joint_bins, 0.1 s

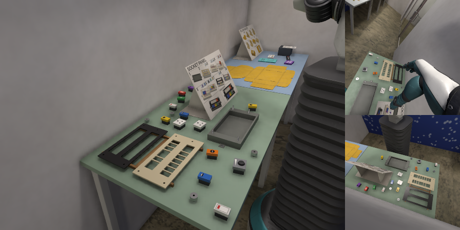R joints 47 119 131 119 -80 35, 277 -360 612, 0 0 -100, 100 0 0, 96, tips 15 -12 123, 21 106 124, 4 106 125, -13 107 122, -28 104 102. Torso joints 419. Base. Camera 1033 174 599, -55 -68 -48, -77 64 -4

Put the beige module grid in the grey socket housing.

128 128 128 128 128 128 255 128 128 128 128 128 128 128 128 128 128 128 128 128 128 128 128 124 121 137
